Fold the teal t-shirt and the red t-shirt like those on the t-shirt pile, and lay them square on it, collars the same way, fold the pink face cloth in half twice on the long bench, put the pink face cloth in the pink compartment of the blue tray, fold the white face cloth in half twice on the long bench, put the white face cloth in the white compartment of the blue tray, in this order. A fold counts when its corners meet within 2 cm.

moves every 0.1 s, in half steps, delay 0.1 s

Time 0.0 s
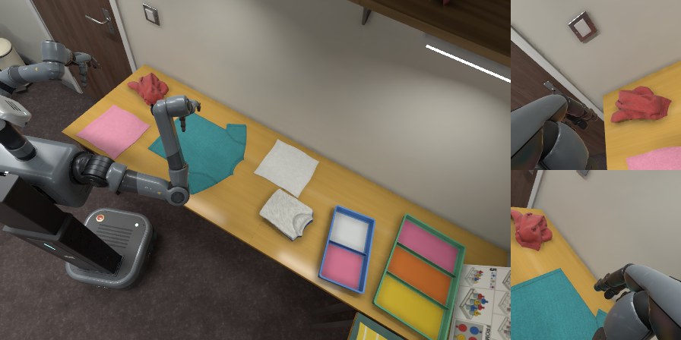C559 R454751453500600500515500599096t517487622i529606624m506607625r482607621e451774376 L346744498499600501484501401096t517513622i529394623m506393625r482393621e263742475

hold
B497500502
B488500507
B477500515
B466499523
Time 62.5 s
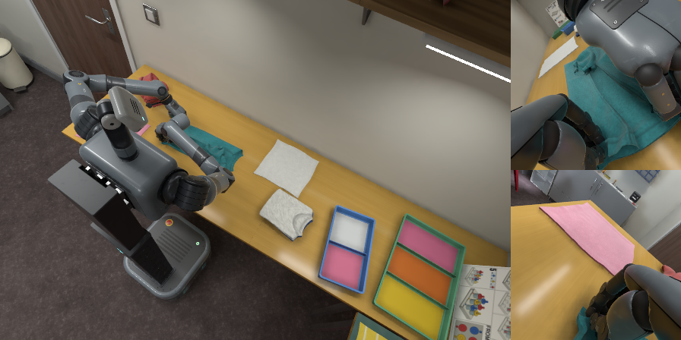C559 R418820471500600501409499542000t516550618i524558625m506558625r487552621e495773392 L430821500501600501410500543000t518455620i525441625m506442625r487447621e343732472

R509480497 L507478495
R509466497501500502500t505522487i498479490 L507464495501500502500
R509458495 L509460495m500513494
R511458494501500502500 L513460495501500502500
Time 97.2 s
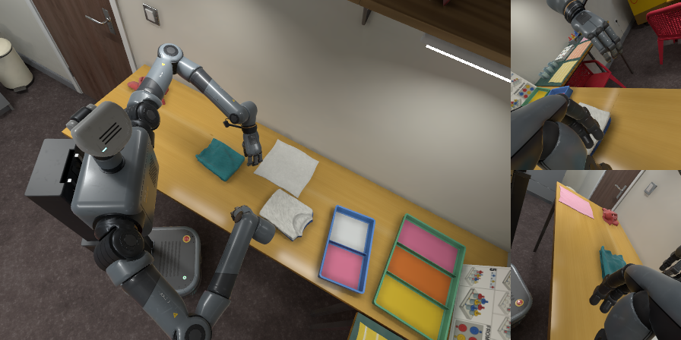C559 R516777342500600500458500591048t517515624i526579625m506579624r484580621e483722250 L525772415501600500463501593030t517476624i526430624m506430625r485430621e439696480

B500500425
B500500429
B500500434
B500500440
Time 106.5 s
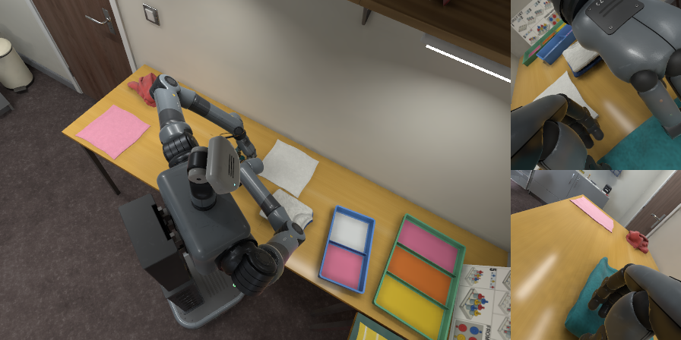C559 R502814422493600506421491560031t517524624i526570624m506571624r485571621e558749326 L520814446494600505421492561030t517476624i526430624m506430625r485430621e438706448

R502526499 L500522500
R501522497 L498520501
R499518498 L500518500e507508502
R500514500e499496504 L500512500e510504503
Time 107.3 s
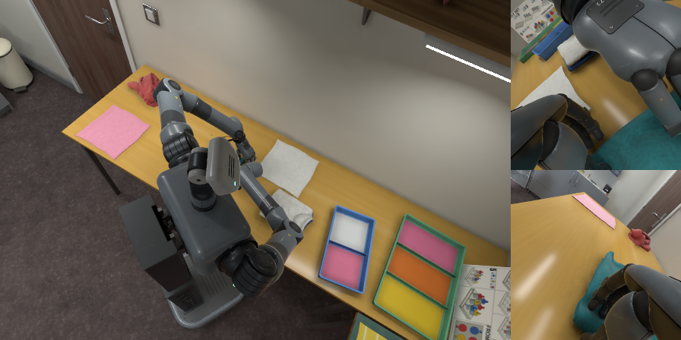C559 R501820422493600507421490560027t517525624i526569624m506569624r485569621e557749327 L519820446494600506421492561028t517475624i526431624m506431625r485432621e440710449

R499508503t500507499m500498500r500497500e506486515 L497504503t501493499i500503500m500502500r500502500
R499508503t499498501i500500501m500500501e503486514 L499504503t500501501i500499501
R499508503t500502501i500497501m500496501r500496500e500488513 L497504503t500498500i500503500m500505500r500504500
R497508503m500497501e497492510 L497506503i500504500
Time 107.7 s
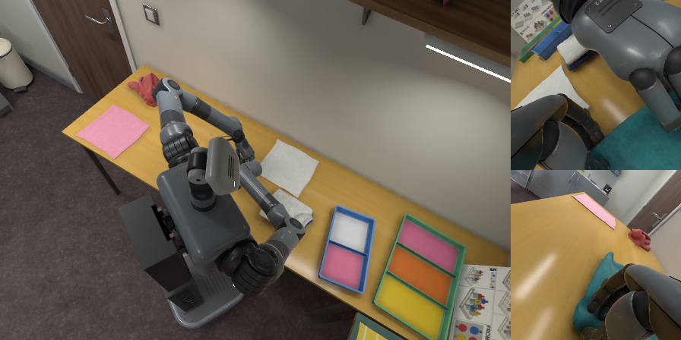C559 R501820423493600507421490560018t517531623i525565624m506566624r486565621e558746329 L518820447494600506421492561020t517470623i525433624m506433624r486435621e440710449

R497508503t500504500i500496500m500496501r500496500 L495506504t500497500i500505500m500505500r500504500
R499508503t501507498i500497499m500499500r500495500 L495506504i500504500m500504500
R499510503t502522492i499490496m500495498r500495500 L493506505t500498501i500504500m500505500r500504500
R499510503t504534485i499483494m500492497 L494504507t500498501i500505500
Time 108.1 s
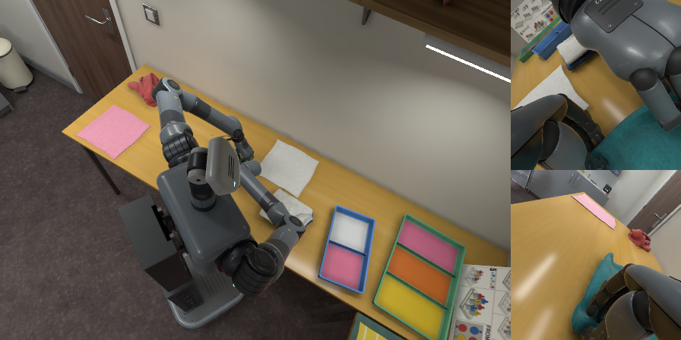C559 R500819423493600507421490560013t517532624i525560624m506561624r486560621e558745331 L518820447494600506421492561013t517468623i525438625m506439625r486439621e440710448

R498508501t505534483i499482493m500491497 L494506507t500497501i500505500m500506500r500505500
R498508501t505529485m500491497 L494506507t500496500i499506500m500506499r500505500
R496508501i499482492r500498499 L492506507t500495500i499507500m500507499r500505500
Rt505528484m500490496r500497499 Lt500497499i499508499m500508498r501506500
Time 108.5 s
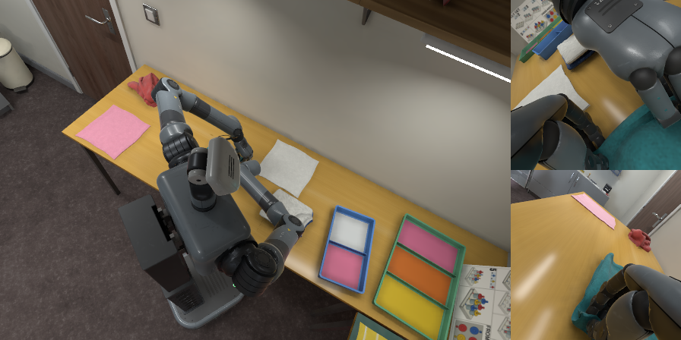C559 R499819424493600507421490560000t516542621i524558624m506560623r486558621e557745331 L517820448494600506421492561007t517466624i525441625m506442626r487445621e439709448

Rt506529484i498481492 Lt500498499i499509498m500503498r501506500
R498508501 Lt502483495i499512496m500507497
Lt504468487i498518492m500510495
Rm500490496r500497500 Lt506458479i498524488m500514493
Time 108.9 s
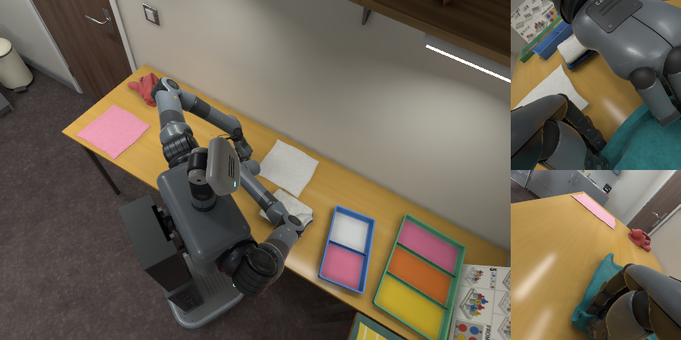C559 R499819424493600507421490560000t516542621i524558624m506559623r487557621e557745331 L517820448494600506421492561005t516467624i524446626m506444625r487451621e439709448

hold
Rt506530484i498481491
hold
hold
Ri498480491 Li498525487
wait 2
R500504500497500499500m500489496 L497502503i498525488
R498496501495500498500 L497496503497500499500
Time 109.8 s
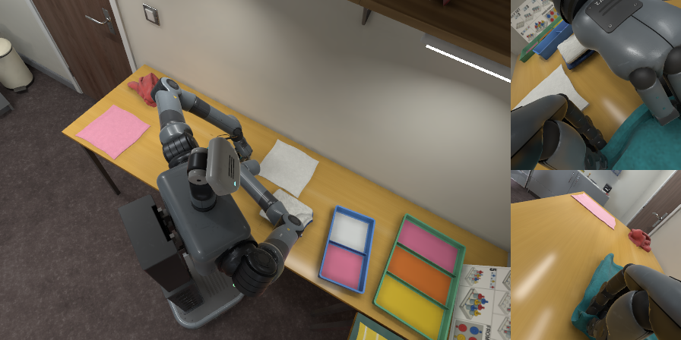C559 R499819424493600507421490560000t516542621i524558624m506559624r487556622e557745331 L516820448494600506421492561002t516464624i524446626m506444626r487452621e439709448

R498486501494500496500e506484511 L495488504496500495500
R496478501495500493500r500498499e510474516 L493480505495500493500t507460479
R496474501495500493500t506530484i498479491e511470519 L495474504495502493500
R496474501493500494500r500498500e507472519 L498474501493502494500
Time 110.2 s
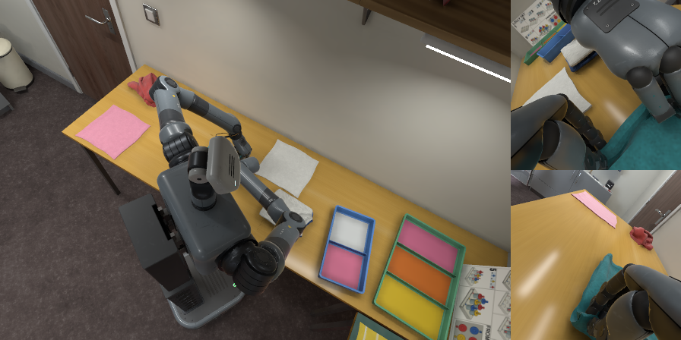C559 R499817424496600504420495560000t516543621i524558624m506559624r487555621e558742333 L516817449497600504421495561002t516463624i524446626m506444626r487452621e437707448

R498478501496500495500m500489495e505480513 L498480501m500515492
R498486501497500497500t506531483m500488495r500498500 L500486500497500497500
R500494500
Ri498478490 L500498500
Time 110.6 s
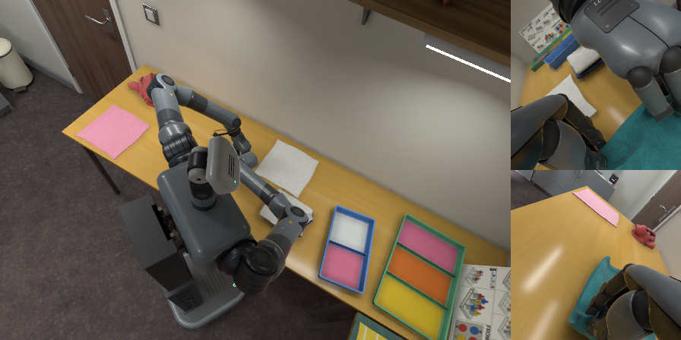C559 R498812424500600501420500560000t516543622i524558625m506559624r487554622e559738336 L515813449501600500421500561002t516463624i524445626m506444626r487452621e436704447

hold
Rr500498499
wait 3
Rt506532483
hold
hold
R502504499m500487494 L502504499
R502510499t507532482 L504510499
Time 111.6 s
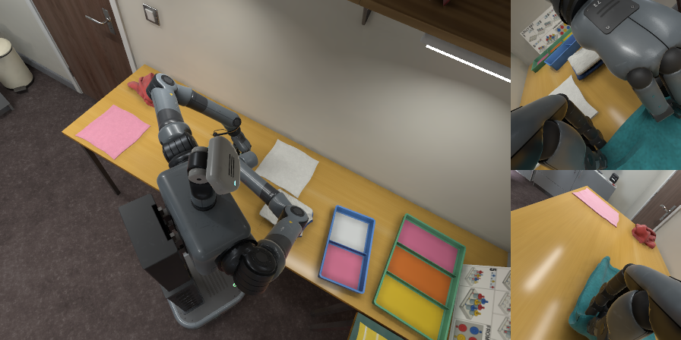C559 R498812424500600500420500560000t515543622i524557625m506559625r487553621e559738336 L515813449501600500421501562002t516463624i524445626m506444626r487452621e436704447

R503518497r500498500 L506518498
R505522496 L506522498
R503520497 L504520499
R501514497t507531483 L503514497t506461480m500515493
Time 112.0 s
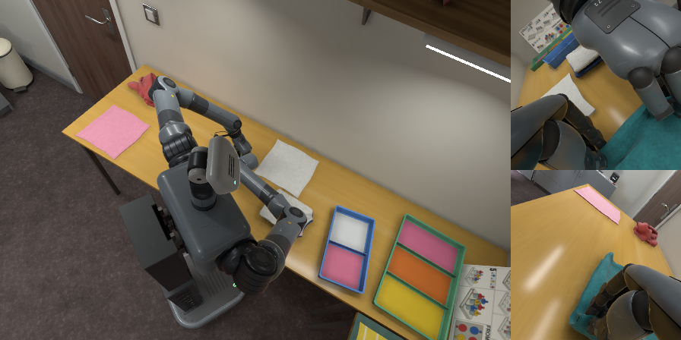C559 R499816424500600500420500560000t515543622i524557625m506559625r487552622e558739336 L516817448501600500421501562002t516463624i524445626m506444626r487452621e437707448

R501506497t505523489i499483493m500490496r500501499 Lt505470486i498519491m500510494r500497500
R501500497t503506497i499493497m500495498r500504499 L500500500t502485495i499508496m500505497r500495500
R502496499t502488501i501506499m500505499r499511500 Lt501503500i501494499m500496499r499491500
R500494500t501492502i500501500m500500499r500505500 L498494501t501500500i500500499m500501499r499494500
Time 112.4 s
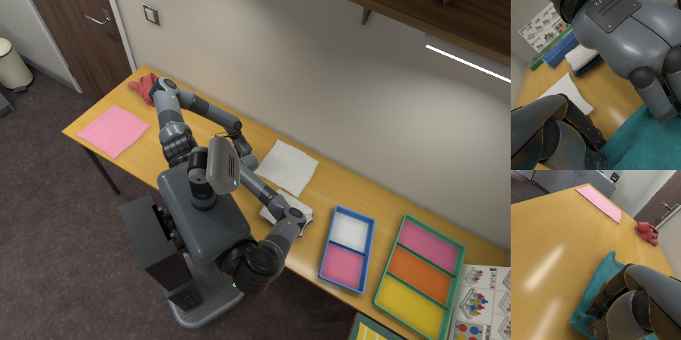C559 R499817423500600500420500560000t516541622i524557624m506558625r487555621e558740336 L517818448501600500421501562003t516463624i524444626m506443626r487449621e437709448

R497490503t501487502i501508501m500506501r499508500 L496486501t501505500i500495499m500496499r499492500
R495484504t500493501i500504501m500503501r500503500 L492480501t501503500i500498499m500499499r500496500
R489478506t500491500i501508500m500508500r499508500 L490476502t501508499i501492499m500492499r499492500
R488474507t500500499i500501500m500501500r500501500 L489474506t500502500i500498500m500498500r500497500
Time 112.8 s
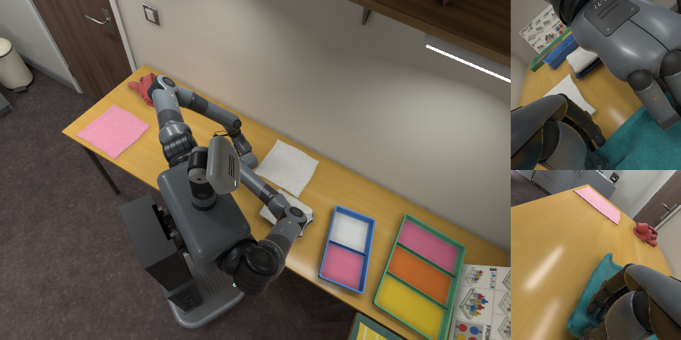C559 R499814424500600500420500560018t517529624i525564625m506563625r486563621e558739336 L516815448501600500421501562011t517467624i525439624m506440624r486440621e436706447

R490476508t500496500i500505500m500505500r500505500 L492478507t500506500i501494500m500494500r499493500
R494482507t500492500i501509500m500509500r499509500 L493484505t499509500i501491500m500491500r499490500
R495490504t500486500i501514500m500515500r499515500 L498490501t500515500i501486500m500485500r499489500
Rt500488500i501511500 L500496500t500514500i501487500m500486500r499488500
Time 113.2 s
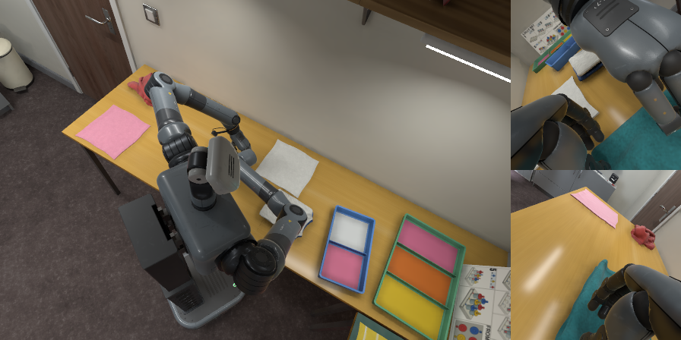C559 R497810426500600500420500560033t517522624i526572625m506572625r485572621e558737337 L514810450501600500421501562029t517476624i526430624m506430624r485430621e434702447

Lr499490500
hold
Lr500497500
hold
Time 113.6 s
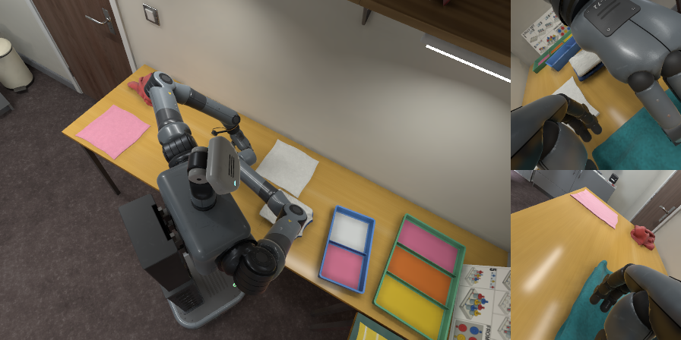C559 R497810426500600500420500560051t517513624i527580625m506581625r484581621e558737338 L514810450501600500421501562051t517487624i527420624m506419624r484419621e434702447

R496504501 L497506503
R493510505 L493512505
R491518505 L491516505
R493522505 L491520505
R496522501 L495522504
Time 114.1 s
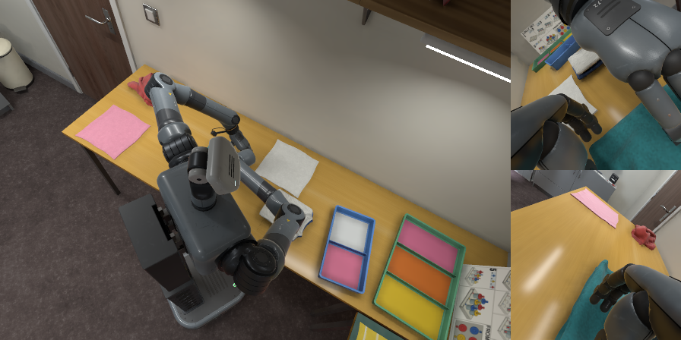C559 R495812427500600500420500560052t517513624i527580625m506581625r484581621e556738338 L513812450501600500421501562052t517487624i527420624m506419624r484419621e434703447

R498520501 L498520501
R500520500 L499520498
R500520500 L501520497
R500518500 L502518499
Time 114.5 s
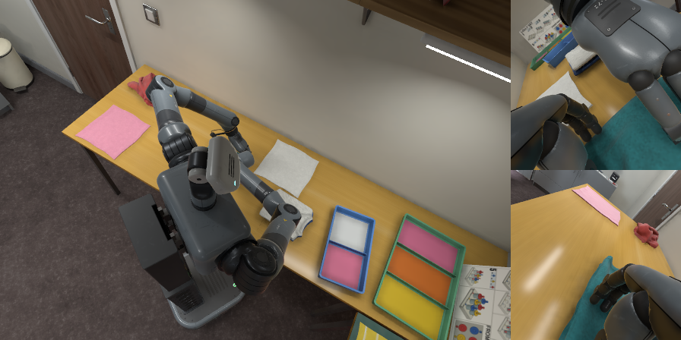C559 R495816427500600500420500560052t517513624i527580625m506581625r484581621e553740339 L512817451501600500421501562052t517488624i527420624m506419624r484419621e435707447

R500516500 L500518500
R502512499 L500514500
R501510497t500503500i500498500m500498500r500498500 L500510500t500497500i500502500m500503500r500503500
R500510500t500508500i500496500r501494500 L498508501t500493499i500503500m500501500r501506500
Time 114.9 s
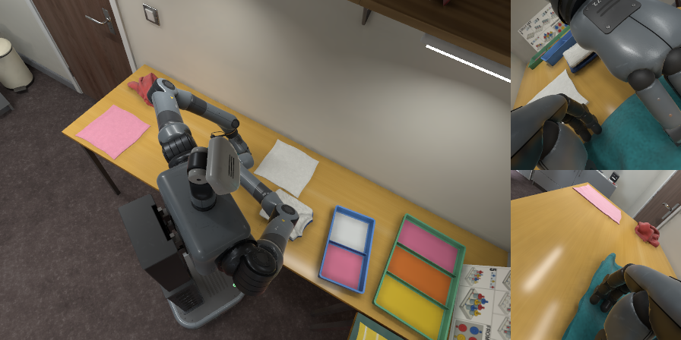C559 R495819427500600501420499560051t517513624i527580625m506580624r484581621e552741339 L512820451501600500421501562052t517488624i527420624m506418624r484419621e436709447

R499510503t501518498i499491499m500495499 L497508503t501481498i499509500m500504500
Rt502530493i499484497m500491498r500495500 L495508504t503468493i499516498m500508499
R500510500t504536488i498479495m500488498r500495500 Lt504462489i498521496m500512498r500503500
Rt503525491i499483496m500489499r501493500 L496508501t503470489i498519495m500513497r501506500
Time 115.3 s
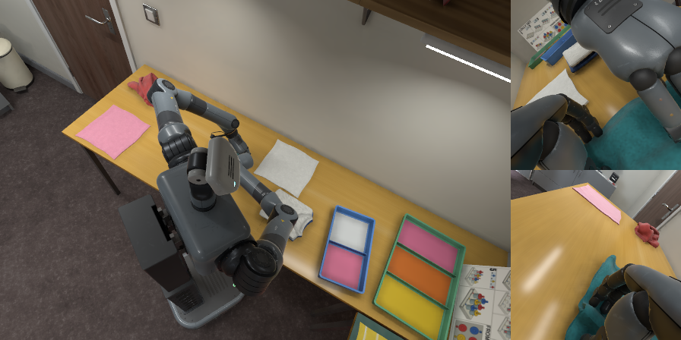C559 R494819427500600501420499560028t517529622i526572624m506575623r485575621e551741339 L512820451501600500421501562032t517473622i526428624m506422624r485424621e435710447

R502508499t502511497i499489498m500491500r501492500 Lt501485495i499513497m500510498r501508500
R502508499t501504500i499492499m500494500r501493500 L497506503t501493498i499510498m500507499r501508500
R500508500t501502500r501494500 L496506506t500495499i499509499m500506500r501506500
Rt500501500i500494499m500496500r501494500 Lt500496499i499508499r500505500
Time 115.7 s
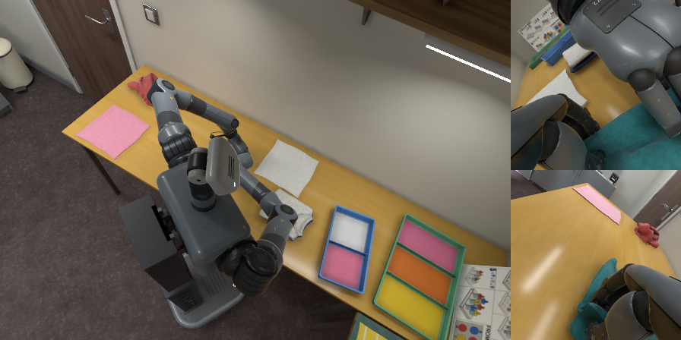C559 R494819428499600501420499560011t517539620i525565623m506568623r486568621e551741339 L512820451501600500421501562011t518460619i525434623m506431623r486432621e435710447

Rt501503500m500496500 L494506507t500494498i499509498m500506499
R502510499t501507499i499493499m500496500 Lt501490497i499511497m500507499r500503500
R500510500t502512496i499491498m500495499r500497499 L494506507t501486495i499513496m500507498
Rt503523490i499485495m500491497r500497499 Lt503476489i498519494m500510497r500502499
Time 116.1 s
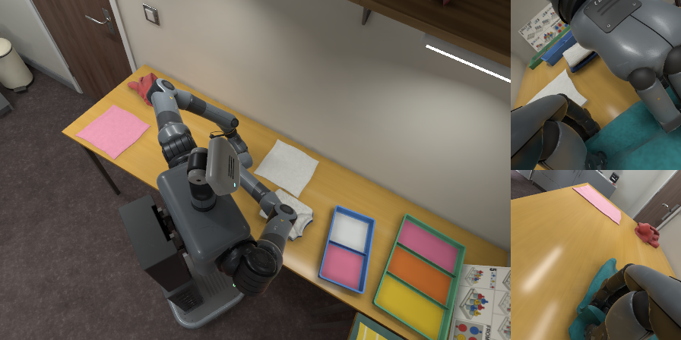C559 R493819428500600501420499560012t517536622i525564624m506565624r486563622e550741339 L511820451501600500421501562011t518462620i525435624m506433624r486436622e435710447

R501510502t504526488i499482494m500490497r500496500 L494508507t503475488i498519493m500511496r500502499
Rt504527487i498482493m500490497 L493508505t503475488i498520493r500502499
R500510500t505528486i498481493r500497500 L493506505t503474487m500511496r500503500
R498510501t505529486m500490497r500497499 L491506505i498521492
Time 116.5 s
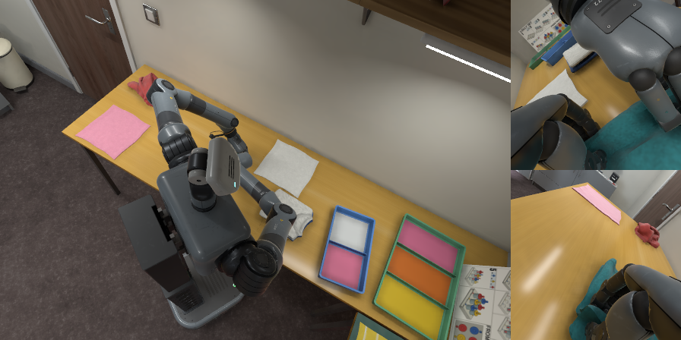C559 R493819428500600501420499560007t517538621i525562624m506562623r486561622e550741340 L511820451501600500421501562008t518460620i525436624m506435624r486438621e435709447

Ri498480492m500490496r500496499 L492508507t503474487i498522492m500511496r500503500
R499510503t505530485m500490496 L492508507
Ri498480492m500489496r500496500 L494508507m500511496
L494508507t503473486m500512496r500502500
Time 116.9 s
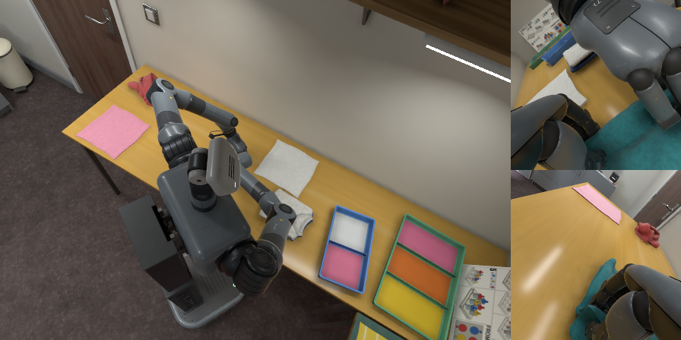C559 R493819428500600501420499560007t516538621i525561624m506561624r486560621e549741340 L510820452501600500421501562007t518460621i525436624m506435624r486440621e435709447

R498510501
Rt505531485i498479492 L496508506i498523491
Rr500497499 Lr500502499
Rt505532484i498479491
Rm500489496r500496499 Lr500502499
Ri498478491
hold
Rm500488495r501493497
Rt506533483
hold
R502512499
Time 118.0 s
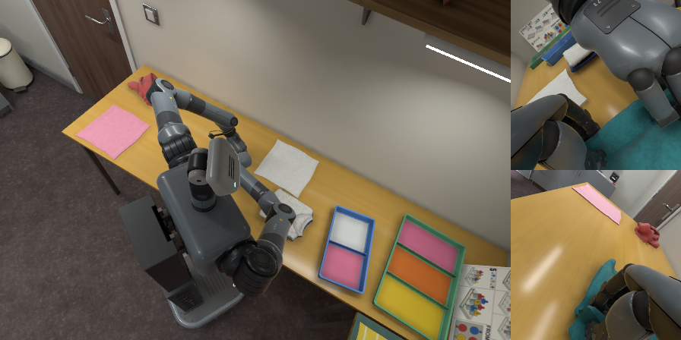C559 R492819429500600501420499560006t516537622i525560625m506560624r487556621e549741340 L510820452501600500421501562007t518460621i525436624m506436624r486441621e435709447

R502510499 L497506503
R502504499 L497500503
R502496499 L497494503
R504484499i498478490e513488502 L499482503r500502500
R504474499e518484502 L503472501t503472486m500511496
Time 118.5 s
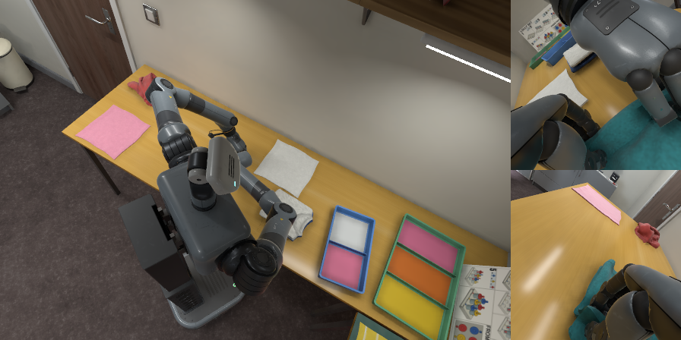C559 R493818429500600500420500560006t516538622i525560625m506560624r487556621e550741340 L510819452501600500421501562007t518460621i525437624m506437624r486441621e434708447

R504468499 L504468499m500511496
R502468499 L503470497i498523491
R502476499 L504476499t504471485m500512495r500502499
R502486499 L502486499
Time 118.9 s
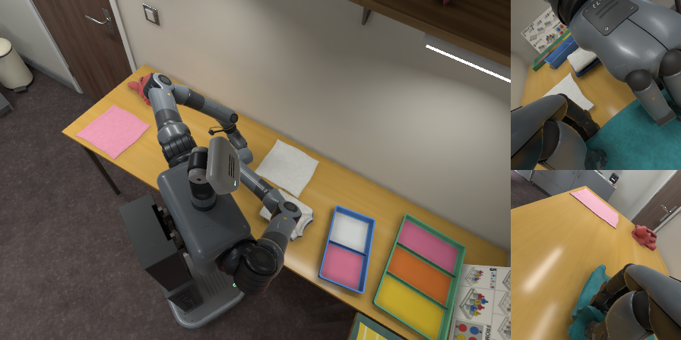C559 R493811428500600500420500560006t516538622i525560625m506560625r487556621e554738340 L510812452501600500421501561006t518460621i525437625m506437624r486442622e433703446

L502494499i498524491
R500498500 Lr500502500
hold
L500500500t504470484i498524490m500512495r500502500
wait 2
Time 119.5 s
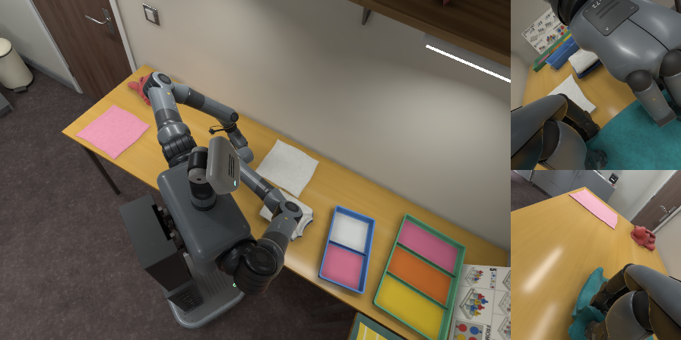C559 R494810428500600500420500560006t516538622i525560625m506560624r487556621e554737340 L511811452501600500421501562006t518460621i525437625m506438624r487443622e433702446

R500494500 L500492500r500502499
R499484498 L500484500
R499470498e515476507 L500470500
R502460499e523460511 L501460497m500512495
R503450497e526460507 L501448497t504469484
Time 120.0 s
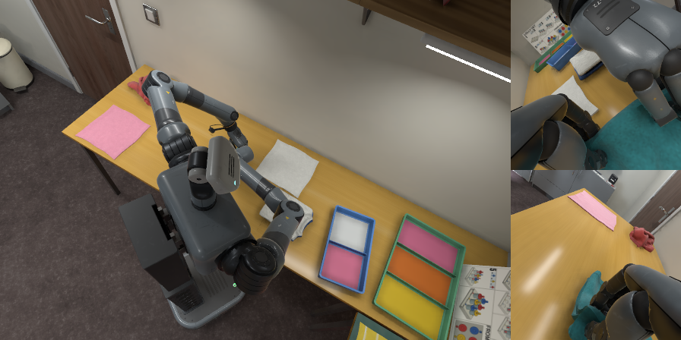C559 R493807428500600500420500560006t516538622i525560625m506560624r487556621e556735341 L511807452501600500421501561006t518460621i525437625m506438624r487444621e433699446

R502440495e528454507 L502440495
R502434495e528446507 L503436497
R502434495e523462500 L503436497r500502500
R503438497e518480496 L503440497i498525490
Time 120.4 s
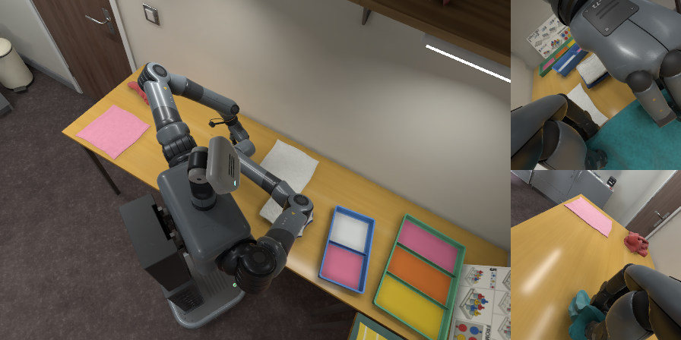C559 R494795428500600500420500560006t516538622i525560625m506560625r487556621e562724342 L511795452501600500421501561006t518460622i525437625m506438625r487444621e431689444

R503442497 L504444494
R509446497 L508448493
R515446494 L511448494r500502499
R519448489 L516448490t504468483m500513494
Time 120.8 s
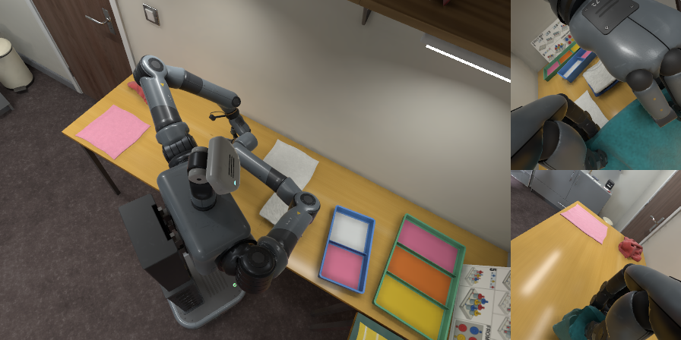C559 R495782427500600500420500560006t516538622i525560625m506560625r487556621e566720341 L512783451501600500421501562006t518461622i525438625m506438625r487444622e431680441

R519448482 L520448486
R522452479 L527450481
R526458478 L530452478m500512495
R530466478 L532462478
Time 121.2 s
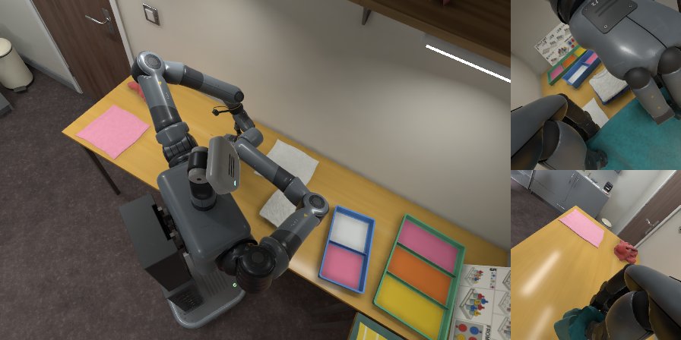C559 R499771424500600501420500560006t516538622i525560625m506560624r487556621e571715338 L516772448501600500421501562006t518461622i525438626m506439625r487444621e431674439

R533474479 L532472478
R538482475 L535482474i498525489m500513494
R541488468e533486462 L540486470
R547488459 L544490463
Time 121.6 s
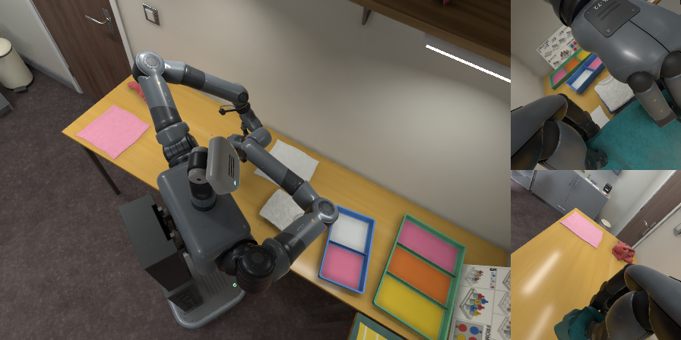C559 R506765419500600501420500560006t516538622i525560625m506560624r487556621e578713332 L523765443501600500421500561006t518461622i525438626m506439625r487444621e431675440

R552490455 L549492459
R554490450 L554492450
R558492449 L558492444
R561494446 L563492441e536558527
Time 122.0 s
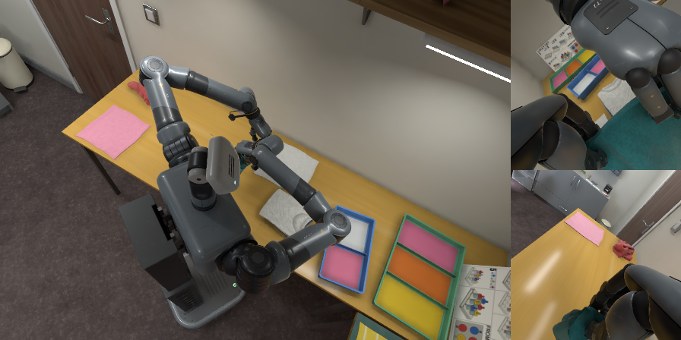C559 R517763410500600501420499560006t516538622i525560625m506560624r487556621e585711321 L534763434500600500421500562006t518461622i525438625m506439625r487444621e434684444

R562496441 L568492441e546562528
R562498437 L570492436
R563498434 L567494433
R564494436 L565496434
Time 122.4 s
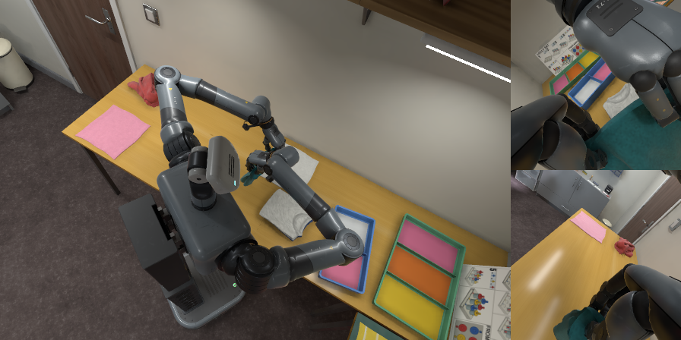C559 R531762397500600501420500560006t516538622i525560625m506560624r487556621e592710305 L548762421500600500421500562006t518461622i525438625m506439625r487444621e443698450

R567492439 L563498439
R566492442e507480425 L562496441
R560496444 L560496444
R555498448 L556496450
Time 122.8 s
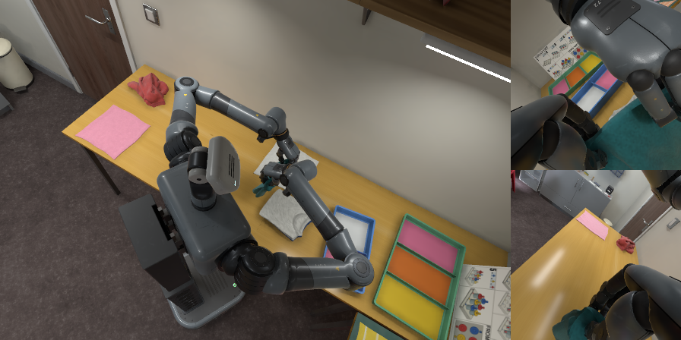C559 R545760384500600501420499560006t516538622i525560625m506560624r487556621e594708287 L562761408500600500421500562006t518461622i525438625m506439625r487444621e459711452

R552500451 L553498453
R549500454 L551498458
R547500459 L549498461
R547500459 L551500458
